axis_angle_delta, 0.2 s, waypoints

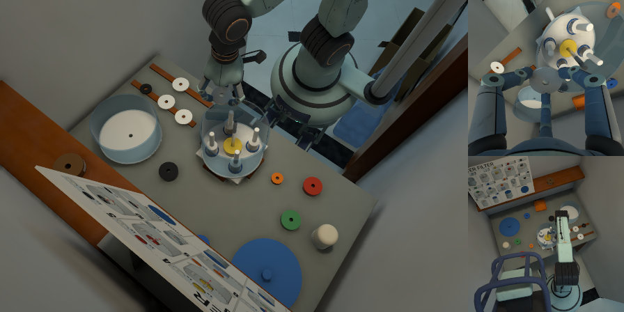R 317 -107 214, 0 -1 -100, 90 45 0, 47, tips 0 -32 146, 26 15 146, -28 16 146. Base. Camera 713 192 916, -36 -22 -91, -62 79 6

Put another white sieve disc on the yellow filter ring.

position: 1.8 4.0 1.0; rotation: 0.14 0.02 0.99 3.7; gripper: 3.2; thumb: 0.0 1.2 -0.4; index: -1.7 -0.8 -0.7; middle: 1.9 -1.1 -0.7
base: 0.0 0.0 0.0
